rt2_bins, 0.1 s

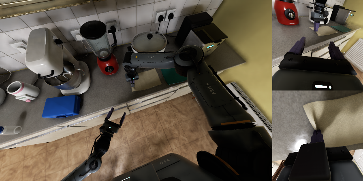R 564 -108 14, 0 0 -100, -5 -100 0, 2. L 348 61 82, 76 -64 -14, -64 -76 0, 80. Base. Camera 214 -19 704, 36 -13 -92, -33 -94 0

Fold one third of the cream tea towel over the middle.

0 128 124 134 128 128 128 251 128 128 128 128 128 128 38 128 128 128
